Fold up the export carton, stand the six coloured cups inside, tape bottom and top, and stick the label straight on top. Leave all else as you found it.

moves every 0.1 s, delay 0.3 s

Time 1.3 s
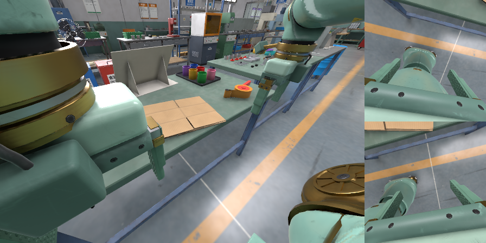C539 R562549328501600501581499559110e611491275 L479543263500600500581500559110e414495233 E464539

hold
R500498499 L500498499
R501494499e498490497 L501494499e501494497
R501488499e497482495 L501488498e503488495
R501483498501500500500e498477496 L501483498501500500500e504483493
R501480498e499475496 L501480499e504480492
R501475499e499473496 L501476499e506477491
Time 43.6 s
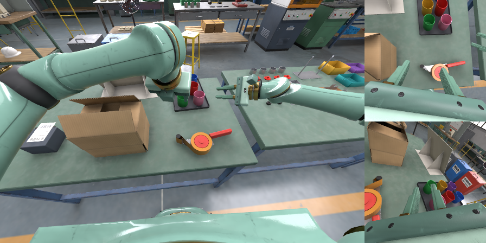C552 R539590360416536540511438578026e622547280 L493571330506588547599501487069e419540301 E497552

B501447462
B501453465
B501456468
B501462473
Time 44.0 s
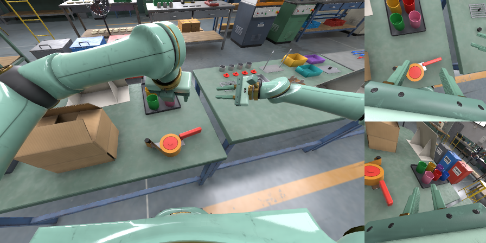C552 R539590360416536540511438578026e623547280 L493571330506588547599501487069e420540301 E497552

B501466475
B501472480
B500479485
B500485489
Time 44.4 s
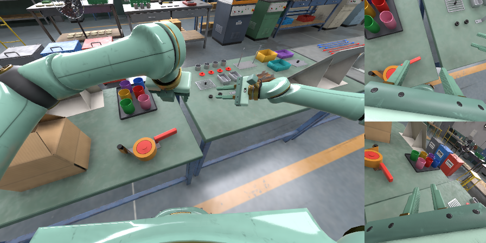C552 R539590360416536540511438578026e624547280 L493571330505588547599501487069e422540302 E497552

B501492494
hold
hold
hold
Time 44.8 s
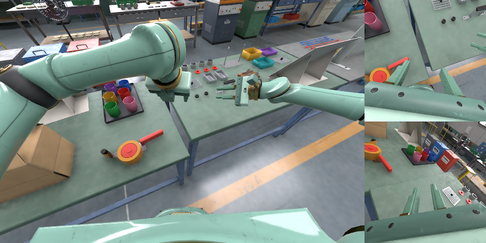C552 R539590360416536540511438578026e622547281 L493571331505588547599501487069e419540301 E497552

hold
hold
hold
hold
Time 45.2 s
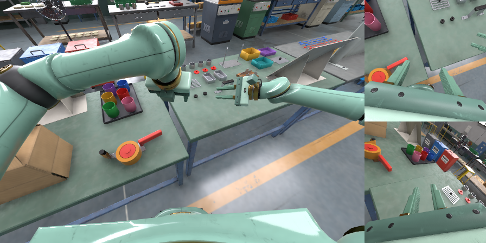C552 R539590360416536540511438578026e622547281 L493571330506588547599501487069e419540301 E497552

hold
hold
R501472512501511511500 L519485518506504493486
R504446524501523521500 L537470537513509487500
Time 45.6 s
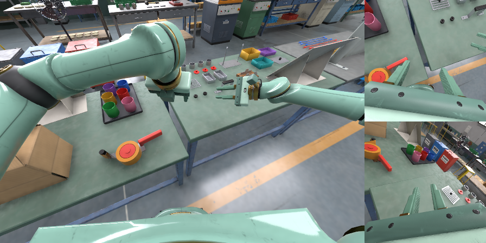C552 R539590360416536540511438578026e622547281 L493571330506588547599501487069e419540301 E497552

R514443525499528523500 L543464542518512487500
R523450521495530522500 L542461542521515488500
R529460514489530519500 L540457539525518491500
R531472506484528516500 L537454534529520494500
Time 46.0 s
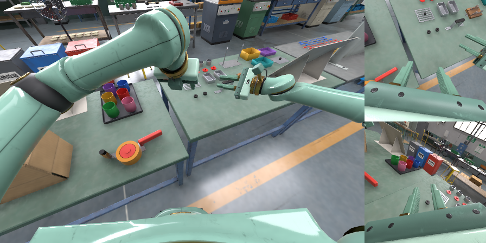C552 R541572368424516563546445570026e625548277 L505561343523578558596490475055e427546302 E497552

R531487493479524512500 L534454527531521497500
R528500480475519507500 L532456519531522499500
R520509467472513502500 L530462511530522502500
R511515455471507498500 L527468505530522504500
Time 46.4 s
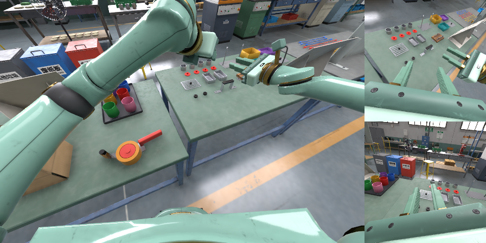C552 R554560370452519585582476552026e629538271 L522542359548549573584498445055e434550302 E497552

R503518443470501494500 L525474499529522506500
R498519433470495490500 L524479493529522508500
R497517428473489488500 L523487487529522509500
R499513432477487488500 L521494483528522510500
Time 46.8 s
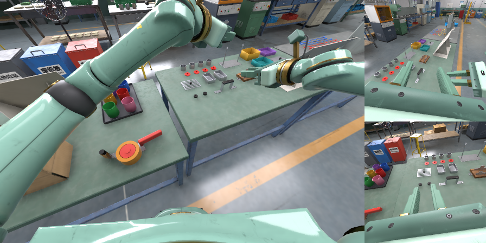C552 R560566351463555575588495547026e633530261 L534529362570522568561532427055e435548303 E497552

R500507456485490492500 L519502479527523512500
R499502485 L515509477525523512500
R499500498498499499500 L509514480521520511500
L504516484518516510500e498495500
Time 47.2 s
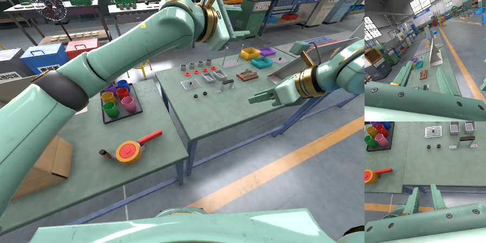C552 R560571326465579550580498559026e635531255 L543526356586511550532565431055e433544303 E497552

L503518483517515510500e503524501
L502527478518519513500
L498536476521522516500
L493545475522525517500
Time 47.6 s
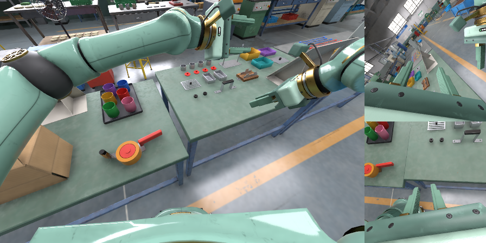C552 R560571324465581546579499561026e635530255 L547532348595514529502587450055e430534303 E497552

L487551475521525518500
L481555477519525519500e499512498
L476559480518526520500e499506499
L471559483515525521500e499504499
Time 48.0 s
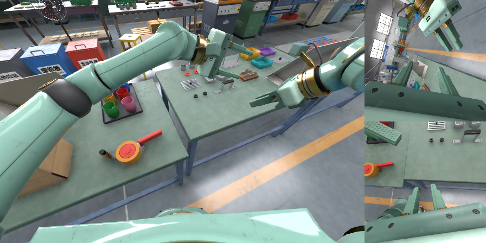C552 R560571324465581546579499561026e635530255 L545549338595532504469594484055e432549303 E497552

L465559485513524522500e498502499
L460558489511523522500e498500500
L456557494510522522500e500499500
L453553498508521523500e501498500
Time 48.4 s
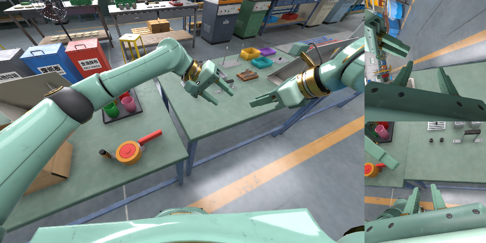C552 R560571324465581546579499561026e635530255 L534575329578560482444579524055e431553302 E497552

L450548499506520523500e502497501
L446545500505520524500e502497501
L443542501503518525500e502497500
L438539502502517526500e504498501
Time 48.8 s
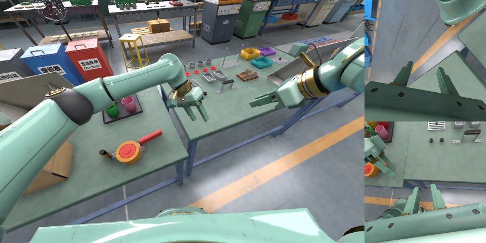C552 R560571324465581546579499561026e635530255 L512602327541586469435551557055e431554302 E497552

L436535505501516527500e505499501
L435530507499514528500e510500502
L434525508497512530500
L432519508496510533500
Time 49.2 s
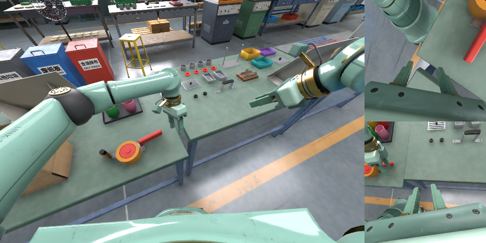C552 R560571325465581546579499561026e635530255 L486619327498594466439526575055e432554302 E497552

L431515507496507534500
L454507505498504524500
L481502503
hold
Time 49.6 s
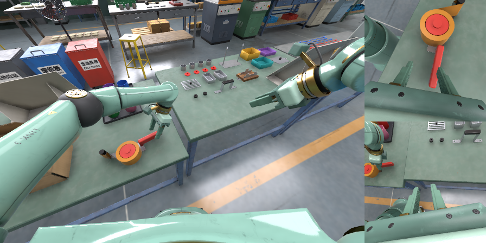C552 R560571324465581546579499561026e635530255 L461628329457582463444508582055e436555302 E497552

hold
hold
hold
hold
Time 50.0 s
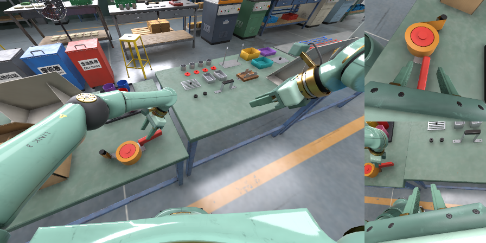C552 R560571324465581546579499561026e635530255 L453629330445575463445501583055e439558301 E497552

L499498501
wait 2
L500500499
hold
L498504498
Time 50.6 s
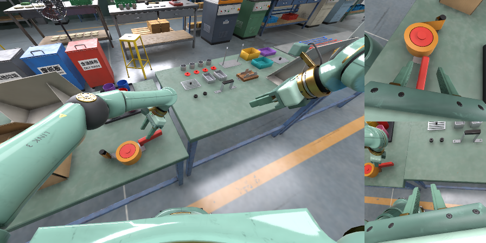C552 R560571324465581546579499561026e635530255 L453629330445575463445501583055e439557301 E497552

L493514496
L489522494
L488525493500500501500
L488525493
L490525492500501500500
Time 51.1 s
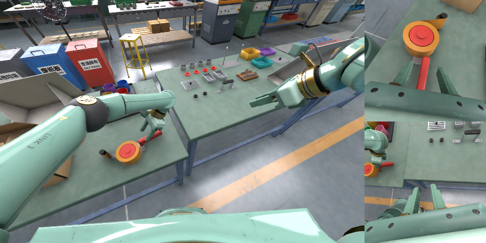C552 R560571324465581546579499561026e635530255 L450635329445575463445501583055e438561300 E497552

L491521493
L496511496
hold
hold
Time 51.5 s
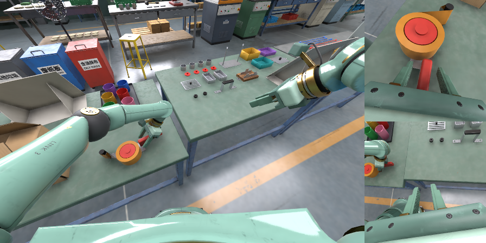C552 R560571324465581546579499561026e635530255 L445645326444574463446501584055e437568297 E497552

L500499500501500500460
L499499500501500500460
L499499500500500500460
L500500500500500500477
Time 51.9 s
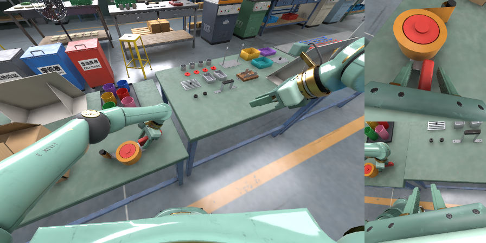C552 R560571324465581546579499561026e635530255 L445646326444574463446500584054e436569297 E497552

L500499500
L500488499e495488504
L500474498e488477508
L500466499
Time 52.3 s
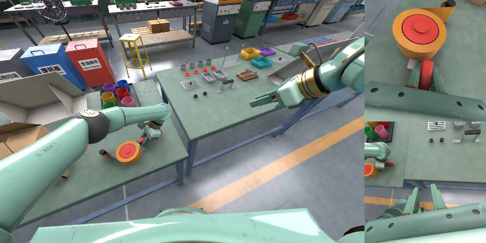C552 R560571324465581546579499561026e635530255 L445646326444574464446500584022e436569297 E497552

L500465499
L500476500
L499489500
hold
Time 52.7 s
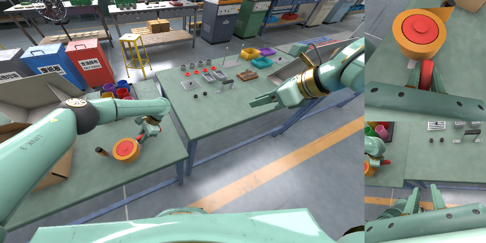C552 R560571325465581546579499561026e635530255 L445634325444575464446500584022e430559300 E497552

L500498500499500501500
hold
hold
L500498499499500501500
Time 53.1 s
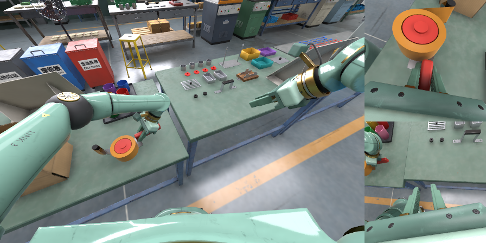C552 R560571324465581546579499561026e635530255 L445632325444575464445500584022e429557301 E497552

hold
L503490502502498498500
L512468510510492490500
L518448517516487484500
L514440521518486484500
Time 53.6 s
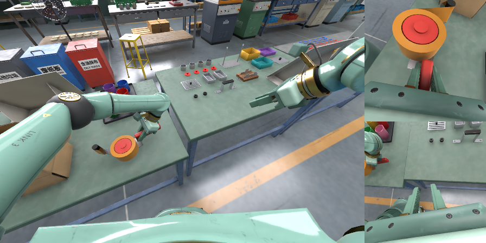C552 R560571324465581546579499561026e635530255 L446630326446576464445499583022e429556301 E497552

R500500499 L508438524519486485500
L503437527520485486500
L497436528520485487500
L492435526520485487500e470469483
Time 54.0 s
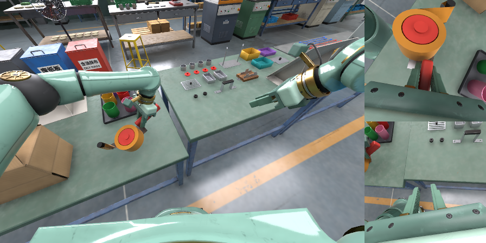C552 R560571325465581546579499561026e635530255 L451610334469593478430494571022e417543300 E497552

L488435524521484487500e469474480
L482435521522484488500e468477476
L475437516522484489500e467482473
L470439510522484489500e467488469
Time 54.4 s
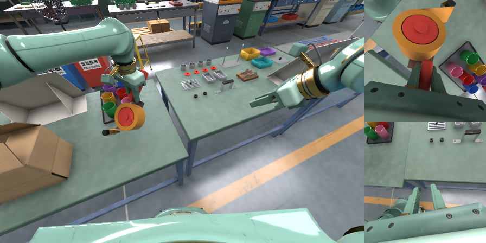C552 R560571324465581546579499561026e635530255 L449582346492600506414491550022e403529294 E497552

L466441505522483489500e466491466
L465441500522483490500e468493464
L464443495522484490500e470496462
L463445489523484490500e471499459
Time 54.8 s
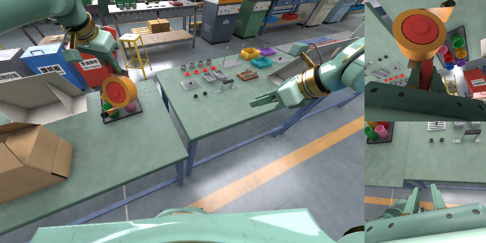C552 R560571325465581546579499561026e635531255 L436551352504589545402495519022e384521278 E497552

L468455486519487492500
L483476491509494496500
L496494498
hold
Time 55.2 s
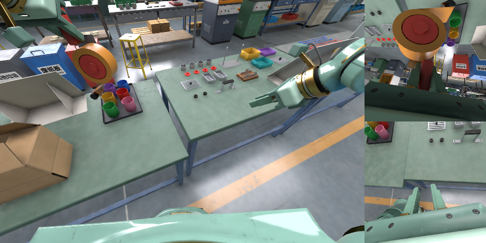C552 R560571325465581546579499561026e636531255 L420528349502568573400507496022e373520262 E497552

L501499500500500500500
B500501501
L500498498501500499500 B499505502
B498510505
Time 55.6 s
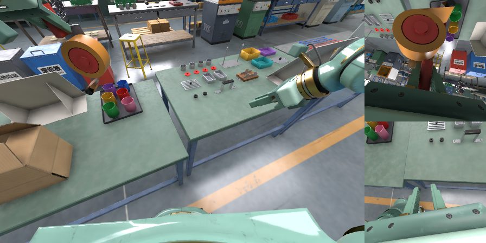C552 R560571324465582546579499561026e635530255 L419527348502568574400508495022e372520260 E497552

B497517509
B495523512
B494528514
B494533517
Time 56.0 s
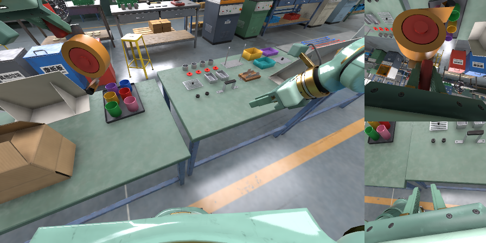C552 R560571325465581546579499561026e636531254 L419527348502567574400508495022e373520261 E497552

B492539520
B491543522
B491545523
B490549526
